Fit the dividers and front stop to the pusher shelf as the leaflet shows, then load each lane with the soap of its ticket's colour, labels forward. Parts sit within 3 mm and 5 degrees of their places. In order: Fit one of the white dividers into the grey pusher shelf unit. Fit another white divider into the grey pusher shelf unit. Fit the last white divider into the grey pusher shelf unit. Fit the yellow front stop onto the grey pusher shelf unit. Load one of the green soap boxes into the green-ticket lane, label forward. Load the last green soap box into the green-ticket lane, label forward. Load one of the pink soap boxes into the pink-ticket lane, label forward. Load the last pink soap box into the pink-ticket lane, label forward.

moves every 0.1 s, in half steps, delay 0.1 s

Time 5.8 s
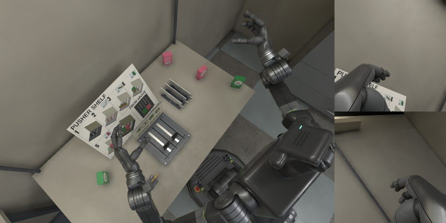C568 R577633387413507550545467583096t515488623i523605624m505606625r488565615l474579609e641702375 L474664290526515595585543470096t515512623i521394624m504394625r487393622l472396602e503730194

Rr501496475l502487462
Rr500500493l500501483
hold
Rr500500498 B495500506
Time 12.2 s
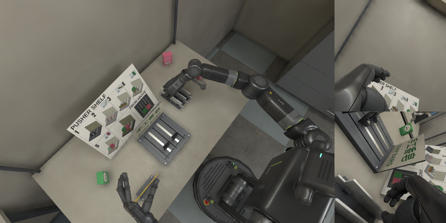C568 R509729367469591528435501424015t515532624i524562626m506561625r490541566l479539559e611690354 L483664249509515598589543485096t515512623i521394624m504394625r487393622l472396602e528730160

hold
hold
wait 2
R504494500
R506494500
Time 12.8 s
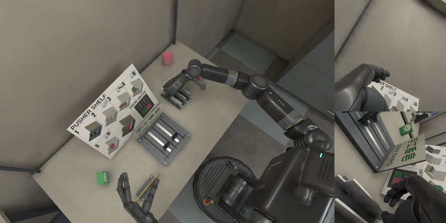C568 R508729367469591528435501424015t515532624i524562626m506561625r490541566l479539559e611690354 L483664249509515598589543485096t515512623i521394624m504394625r487393622l472396602e528730160

hold
hold
hold
R500516504500500502500
R500532506
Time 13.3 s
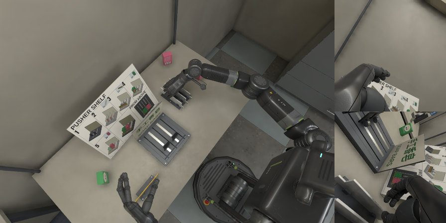C568 R509728367469591528435501424015t515532624i524562626m506561625r490541566l479539559e611690354 L483664249509515598589543485096t515512623i521394624m504394625r487393622l472396602e528730160

R500544504
R502538502e500516498
R502524500
hold
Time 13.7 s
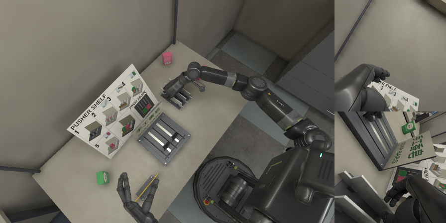C568 R508735368468590528435501424015t515532624i524562626m506561625r490541566l479539559e611693353 L483664249509515598589543485096t515512623i521394624m504394625r487393622l472396602e528730160

hold
hold
Rt500502500i500497500m500497500
Rt500504500i500494500m500495500
Rt500504500m500495500
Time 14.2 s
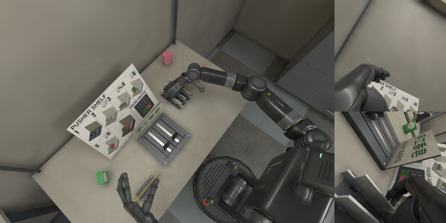C568 R508737368468590528435501424013t515532624i524561626m506560626r490541566l479539559e611694354 L483664249509515598589543485096t515512623i521394624m504394625r487393622l472396602e528730160

Rt500504500i500494500m500495500
Rt500504500i500494500m500495500
Rt500504500i500494500m500495500
Rt500504500i500497499m500496499
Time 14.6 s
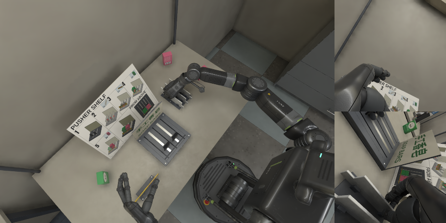C568 R508737368468590528435501424003t515537624i524554626m506554626r490541566l479539559e611694354 L483664249509515598589543485096t515512623i521394624m504394625r487393622l472396602e528730160

Rt500508497i499495497m500496497r500500499
R504496502t502517493i497491496m499493496r500500497l500500498
R504482500t503524489i496488495m499490494
R504464496r500500497l501500497
